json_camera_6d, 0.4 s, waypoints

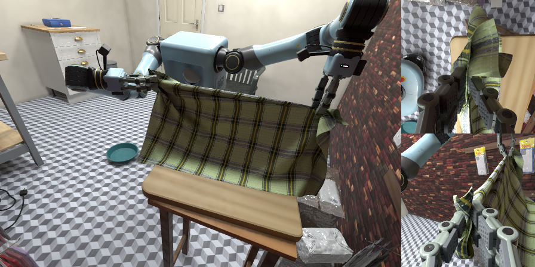R -147 -170 613, 99 0 12, 9 68 -73, 3. L 333 -67 530, -10 87 48, -32 43 -84, 4. Camera 1174, 7 -84 -54
{"right": {"position": [-0.147, -0.170, 0.613], "rotation": [0.083, -0.736, -0.672, 0.093, 0.677, -0.730], "gripper": 0.003}, "left": {"position": [0.333, -0.067, 0.530], "rotation": [0.943, 0.239, -0.231, -0.316, 0.433, -0.844], "gripper": 0.004}}

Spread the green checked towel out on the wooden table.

{"right": {"position": [-0.149, -0.254, 0.591], "rotation": [0.129, -0.789, -0.601, 0.042, 0.610, -0.792], "gripper": 0.000}, "left": {"position": [0.326, -0.123, 0.526], "rotation": [0.949, 0.221, -0.224, -0.302, 0.438, -0.847], "gripper": 0.000}}
